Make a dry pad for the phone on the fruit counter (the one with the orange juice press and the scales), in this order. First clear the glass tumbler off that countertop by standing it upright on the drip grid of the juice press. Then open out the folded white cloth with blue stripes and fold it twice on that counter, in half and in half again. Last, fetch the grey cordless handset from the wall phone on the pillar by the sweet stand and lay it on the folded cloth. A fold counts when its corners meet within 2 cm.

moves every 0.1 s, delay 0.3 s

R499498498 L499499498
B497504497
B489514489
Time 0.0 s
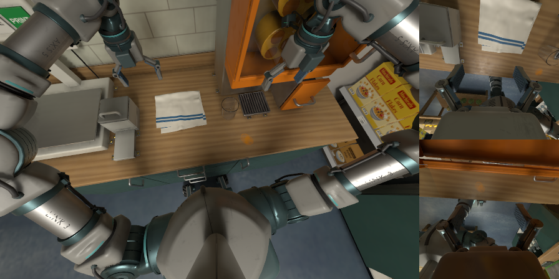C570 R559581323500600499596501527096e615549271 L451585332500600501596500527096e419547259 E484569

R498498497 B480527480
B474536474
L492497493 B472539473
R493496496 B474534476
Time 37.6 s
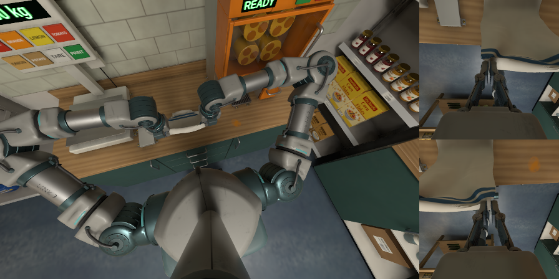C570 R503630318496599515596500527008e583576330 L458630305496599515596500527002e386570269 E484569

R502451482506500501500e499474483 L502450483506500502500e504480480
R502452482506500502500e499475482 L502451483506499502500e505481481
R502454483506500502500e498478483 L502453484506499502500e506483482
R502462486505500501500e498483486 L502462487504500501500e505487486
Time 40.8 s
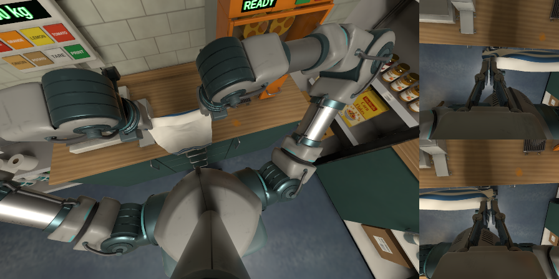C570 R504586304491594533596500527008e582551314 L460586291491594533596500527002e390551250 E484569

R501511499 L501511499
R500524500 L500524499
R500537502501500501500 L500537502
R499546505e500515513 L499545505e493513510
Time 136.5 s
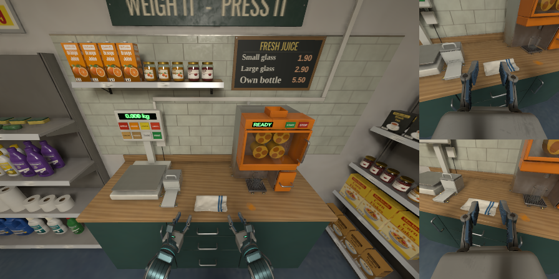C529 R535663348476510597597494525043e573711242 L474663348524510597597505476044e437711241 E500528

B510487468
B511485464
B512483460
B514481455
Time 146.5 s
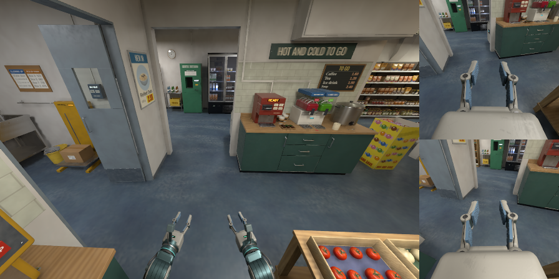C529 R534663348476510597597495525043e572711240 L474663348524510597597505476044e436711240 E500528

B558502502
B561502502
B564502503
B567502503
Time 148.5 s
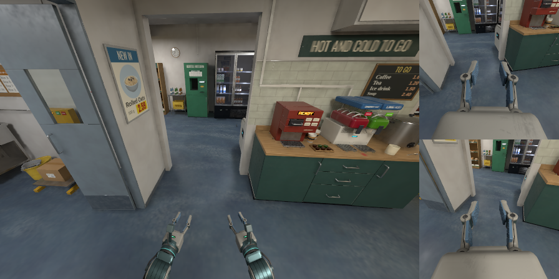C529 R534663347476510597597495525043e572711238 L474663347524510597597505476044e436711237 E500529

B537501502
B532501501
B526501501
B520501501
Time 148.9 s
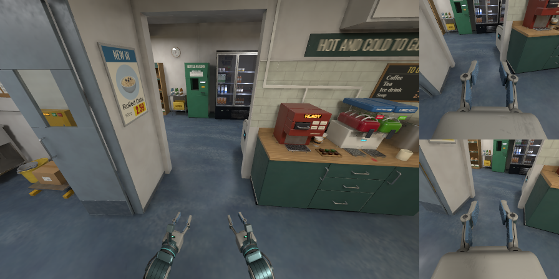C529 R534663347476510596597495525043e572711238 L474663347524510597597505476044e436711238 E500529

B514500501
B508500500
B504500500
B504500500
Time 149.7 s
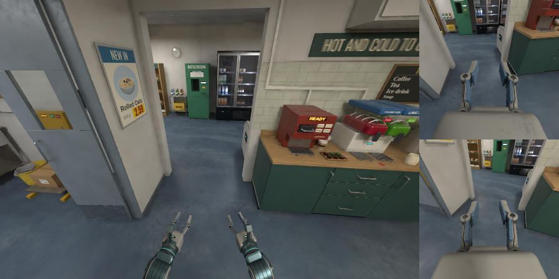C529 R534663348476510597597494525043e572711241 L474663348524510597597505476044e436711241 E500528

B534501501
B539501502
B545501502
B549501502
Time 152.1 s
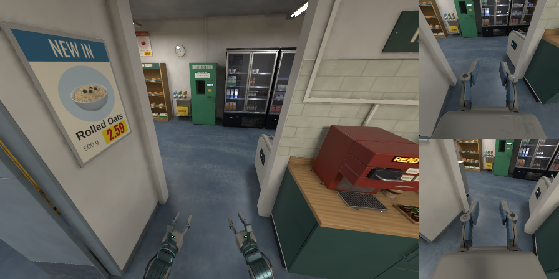C529 R534663347476510596597495525043e572711237 L474663347524510597597505476044e436711237 E500529

B544501502
B539501502
B533501501
B526501501
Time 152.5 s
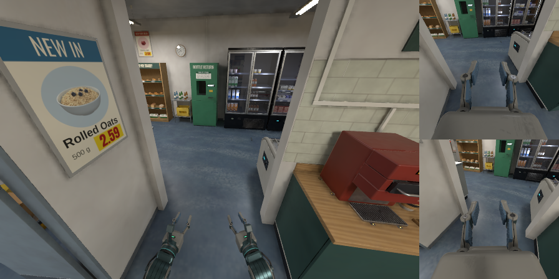C529 R534663347476510597597495525043e572711238 L474663347524510597597505476044e436711238 E500529

B521501501
B515501500
B509500500
B504500500
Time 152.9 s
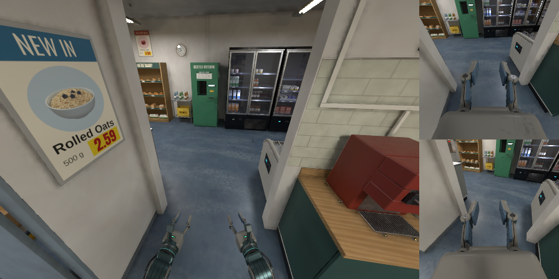C530 R534663347476510596597495525043e572711239 L474663347524510597597505476044e436711239 E500529

B504500500
B508500500
B514500499
B520500499
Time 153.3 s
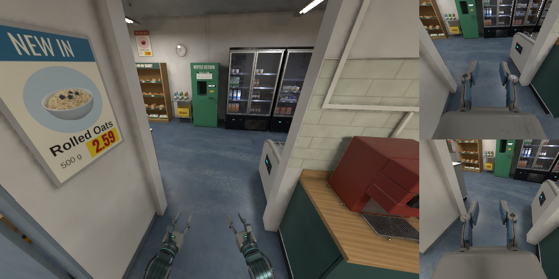C529 R534663347476510597597495525043e572711241 L474663347524510597597505476044e436711240 E500529

B526500499
B531500498
B537500498
B542500498
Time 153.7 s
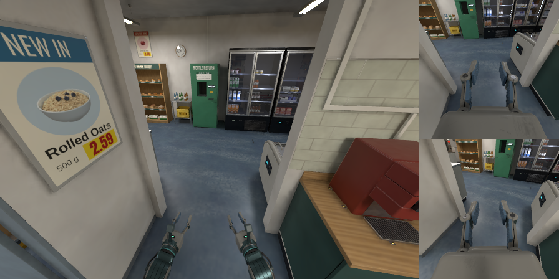C529 R534663348476510597597495525043e572711240 L474663348524510597597505476044e436711240 E500528

B547500498
B551500497
B554500497
B558501497
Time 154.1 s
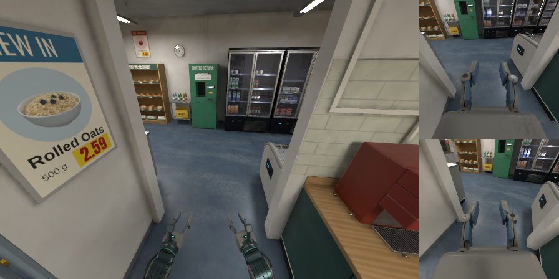C529 R534663348476510597597495525043e572711239 L474663348524510597597505476044e436711239 E500528

B562501497
B565500497
B567500496
B570500496
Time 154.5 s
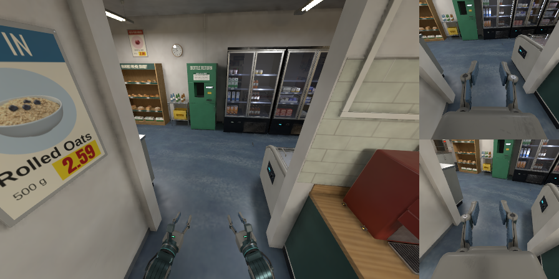C529 R534663348476510597597495525043e572711239 L474663348524510597597505476044e436711238 E500528

B572500496
B573500496
B573500497
B573500497
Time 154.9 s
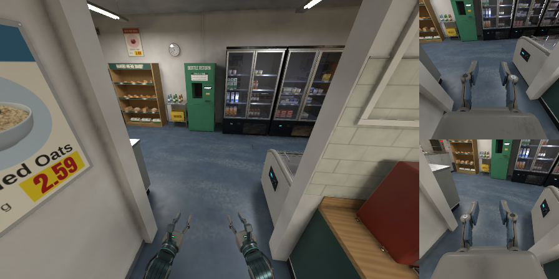C529 R534663348476510597597494525043e572711238 L474663348524510597597505476044e437711237 E500528

B573500496
B572500496
B572500496
B570500496
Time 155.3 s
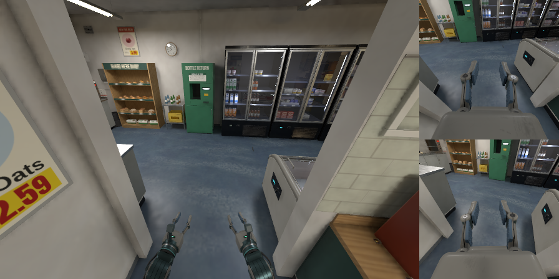C529 R534663347476510597597495525043e572711237 L474663348524510597597505476044e436711237 E500528

B567500497
B565500497
B562500497
B559500497
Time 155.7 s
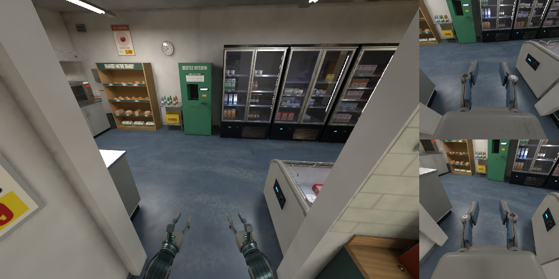C529 R534663347476510596597495525043e572711237 L474663347524510597597505476044e436711236 E500529

B555500497
B551501497
B547501497
B542500498
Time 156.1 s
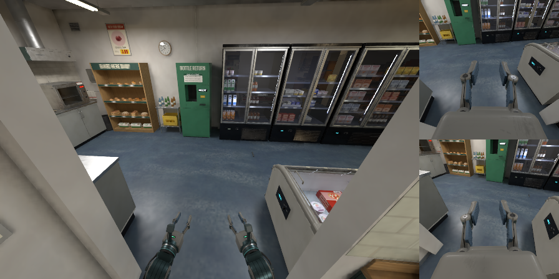C529 R534663347476510596597495525043e572711238 L474663347524510597597505476044e436711237 E500529

B537500498
B532500498
B526500499
B520500499
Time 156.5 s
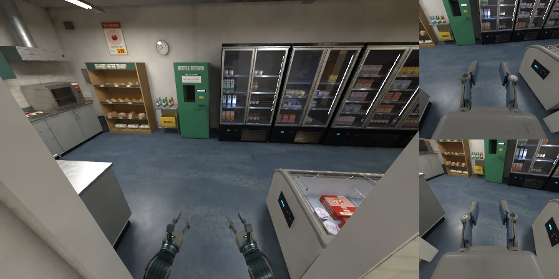C530 R534663347476510596597495525043e572711238 L474663347524510597597505476044e437711238 E500529

B515500499
B510500500
hold
B503500500
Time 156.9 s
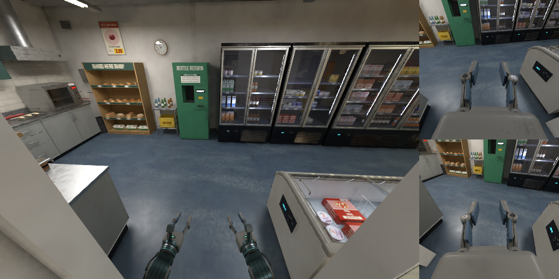C529 R534663347476510596597495525043e572711240 L474663347524510597597505476044e436711239 E500529

B507500499
B514500499
B520500499
B525500499
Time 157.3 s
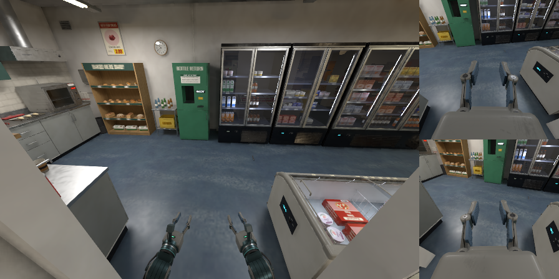C529 R534663348476510597597494525043e572711241 L474663348524510597597505476044e436711241 E500528

B530500499
B536500498
B541500498
B546500498
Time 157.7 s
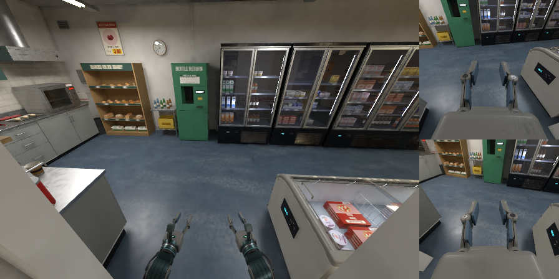C529 R534663348476510597597495525043e572711240 L474663348524510597597505476044e436711239 E500529

B551500498
B555501497
B558501497
B561500497
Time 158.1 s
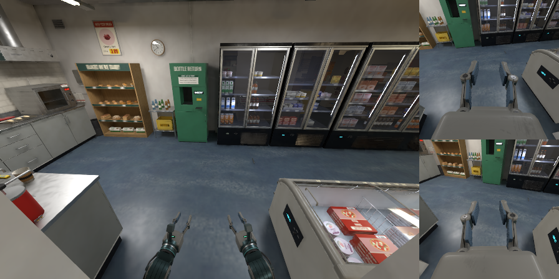C529 R534663348476510597597495525043e572711239 L474663348524510597597505476044e436711239 E500528

B564500497
B567500497
B570500497
B571500497
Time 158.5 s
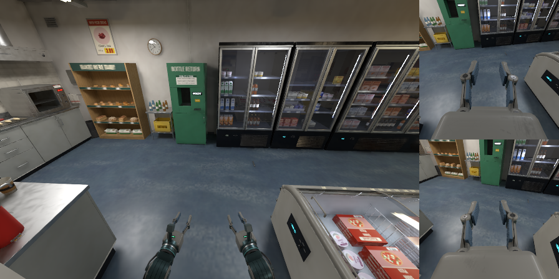C529 R534663348476510597597494525043e572711238 L474663348524510597597505476044e437711238 E500528

B572500497
B573500497
B574500496
B574500496
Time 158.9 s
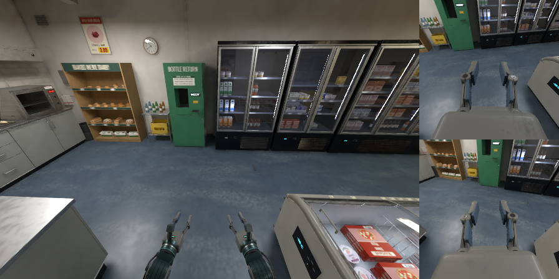C529 R534663348476510597597495525043e572711237 L474663348524510597597505476044e436711237 E500529

B572500497
B571501497
B570501497
B569500497
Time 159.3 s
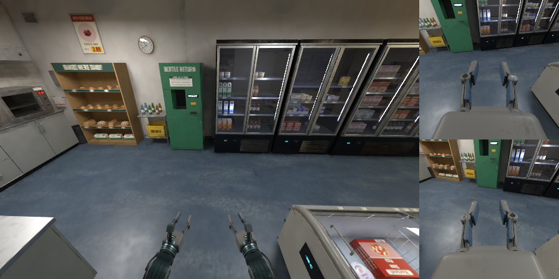C529 R534663347476510596597495525043e572711237 L474663347524510597597505476044e436711236 E500529

B566500497
B562500497
B559500497
B556500497
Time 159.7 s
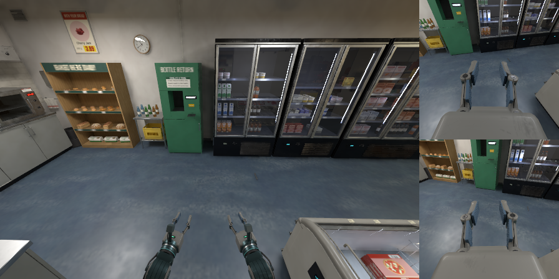C529 R534663347476510597597494525043e572711237 L474663347524510597597505476044e437711237 E500528

B552500497
B547500498
B543500498
B538500498
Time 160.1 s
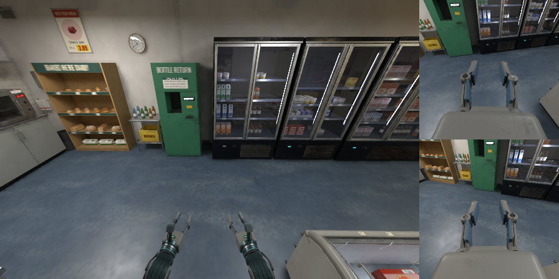C529 R534663347476510596597495525043e572711238 L474663347524510597597505476044e436711237 E500528

B533500499
B528500499
B522500499
B516500499
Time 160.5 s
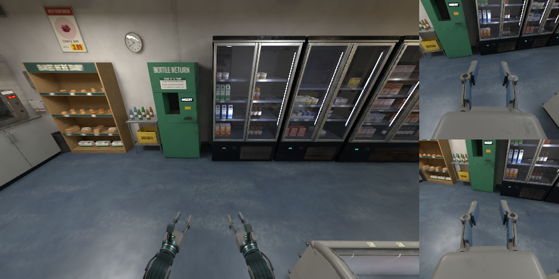C529 R534663347476510596597495525043e572711239 L474663347524510597597505476044e436711238 E500529

B510500499
B504500500
B503500499
B506500496
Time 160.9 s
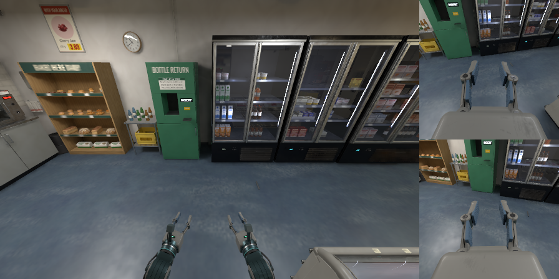C530 R534663347476510596597495525043e572711240 L474663347524510597597505476044e436711239 E500529

B511500493
B516500490
B522500487
B527500484
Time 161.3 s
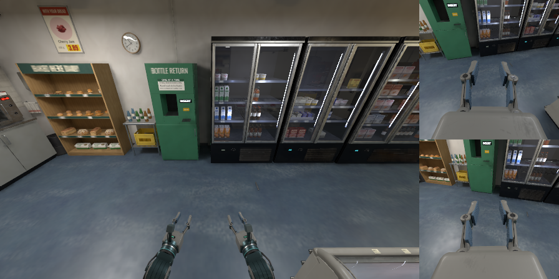C529 R534663348476510597597494525043e572711242 L474663348524510597597505476044e436711241 E500528

B532500481
B536500478
B541499475
B546499473
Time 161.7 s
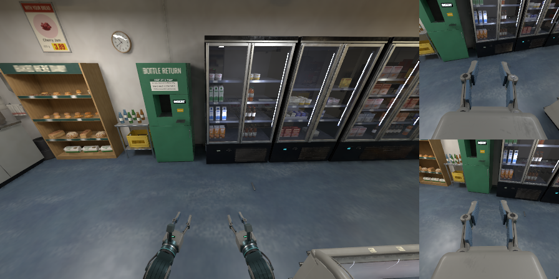C529 R534663348476510597597495525043e572711241 L474663348524510597597505476044e436711239 E500528

B550499470
B553499468
B557498466
B560498464
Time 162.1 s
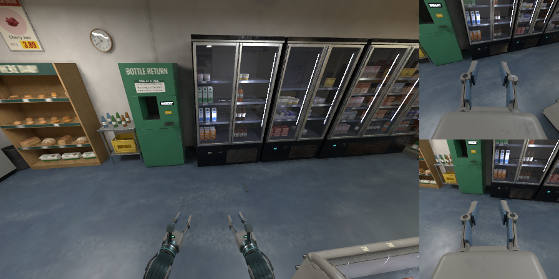C529 R534663348476510597597494525043e572711240 L474663348524510597597505476044e437711238 E500528

B563498462
B566498460
B568498459
B569498458
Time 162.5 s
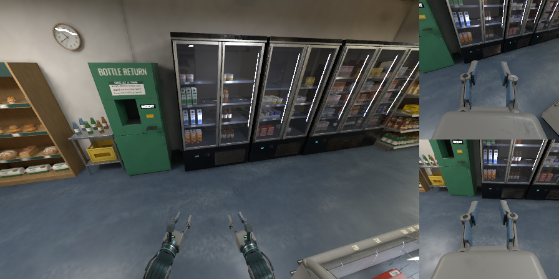C529 R534663348476510597597494525043e573711239 L474663348524510597597505476044e437711237 E500528

B571497457
B573497457
B574498456
B574498455
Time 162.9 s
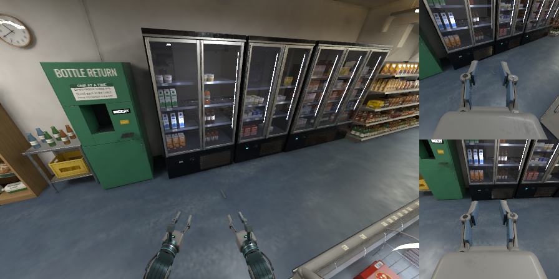C529 R535663348476510596597494525043e573711238 L474663348524510597597505476044e437711236 E500528

B574497455
B574497456
B573497456
B572497456
